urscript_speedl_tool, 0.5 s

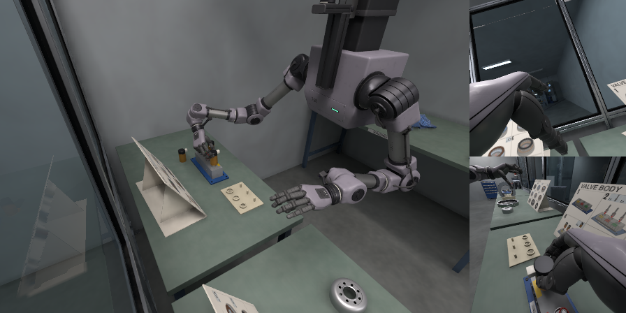R -116 645 1030, 56 82 -12, -19 -1 -98, 33, tips 16 21 124, 23 69 125, 5 68 125, -12 43 56, -28 40 51. L 143 506 510, -82 58 -7, 50 75 43, 96, tips 15 12 123, 26 -105 124, 5 -106 125, -16 -106 122, -40 -102 103. Base. Camera 786, 0 54 84, 100 0 0

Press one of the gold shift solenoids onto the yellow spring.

speedl(in_tool([-0.011, 0.000, 0.010, 0.03, 0.00, -0.04]), a=5) # right
rq_move(206) # right
set_thumb([0.000, 0.000, 0.000]) # right
set_index([0.000, 0.000, 0.000]) # right
set_middle([0.000, 0.000, 0.000]) # right
set_ring([0.000, 0.000, 0.000]) # right
set_little([0.000, 0.000, 0.000]) # right
speedl(in_tool([0.000, 0.000, 0.000, 0.00, 0.00, 0.00]), a=5) # left
rq_move(0) # left
set_thumb([0.000, 0.000, 0.000]) # left
set_index([0.000, 0.000, 0.000]) # left
set_middle([0.000, 0.000, 0.000]) # left
set_ring([0.000, 0.000, 0.000]) # left
set_little([0.000, 0.000, 0.000]) # left
set_base([0.000, 0.000, 0.000])
